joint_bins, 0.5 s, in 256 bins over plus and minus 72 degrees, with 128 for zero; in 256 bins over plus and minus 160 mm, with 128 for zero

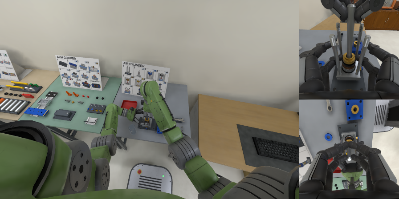R joints -35 -4 64 49 125 141 -14, 456 62 183, 1 0 -100, -100 9 -1, 0, tips 18 -6 144, 18 4 143, -18 11 145, -18 -11 145. L joints 19 -2 36 38 115 -128 23, 459 82 101, 0 -97 -26, -100 0 0, 74, tips 18 45 147, 18 -45 147, -18 -22 146, -18 22 147. Torso joints 819. Base. Camera 106 12 836, 58 8 -81, 14 -99 0

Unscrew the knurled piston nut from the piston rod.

125 133 112 145 116 143 211 0 128 128 128 128 129 128 128 129 129 128 127 129 128 128 128 128 128 128 128 150 128 128 128 128 128 128 128 128 128 128 128 128 128 128 128 128
